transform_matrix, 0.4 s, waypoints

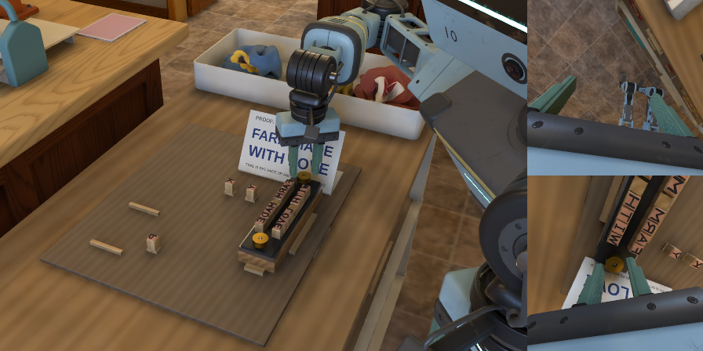R 329 -372 83, 0 0 -100, 100 -1 0, 34. L 414 307 329, 0 0 -100, 0 -100 0, 110. Base. Camera 630 496 737, -20 -78 -59, -97 23 2
right matrix: 0.009 1.000 0.001 0.329 1.000 -0.009 -0.004 -0.372 -0.003 0.001 -1.000 0.083; gripper: 0.034
left matrix: 1.000 0.000 0.000 0.414 0.000 -1.000 0.000 0.307 0.000 0.000 -1.000 0.329; gripper: 0.110
base: 0.000 0.000 0.000

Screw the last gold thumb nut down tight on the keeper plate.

right matrix: -0.787 0.617 0.004 0.329 0.617 0.787 -0.001 -0.372 -0.004 0.002 -1.000 0.081
